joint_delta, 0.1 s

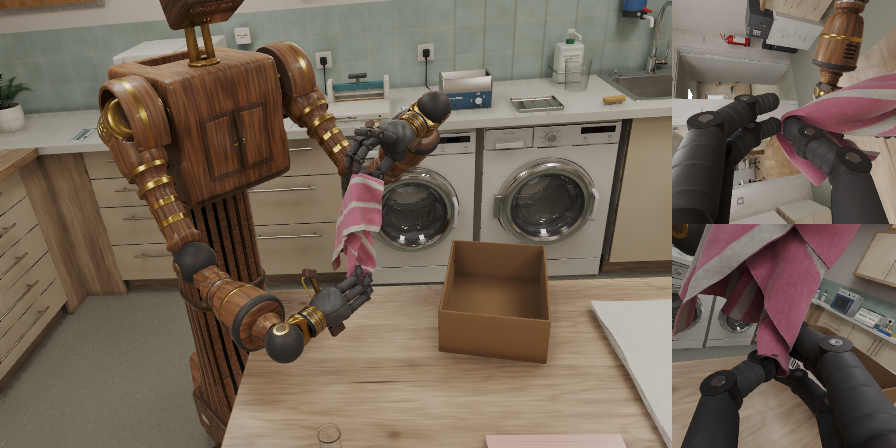R joints 31 0 58 95 -96 -27, 597 -6 162, -11 99 9, 89 6 44, 0, tips 0 -7 145, 23 -6 144, 0 8 149, -23 -6 144. L joints 42 3 98 82 -106 -37, 568 34 389, -4 -94 -33, -8 34 -94, 0, tips 0 8 144, 23 -13 147, 0 -9 146, -23 -103 128. Torso joints 821. Camera 1355 -664 827, -69 55 -47, 65 75 -9

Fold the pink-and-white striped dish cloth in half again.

R457543619515543481500t500513493i500500499m500485494r500499499 L478527533504528514500t500496498i500500500m500507497r500500500
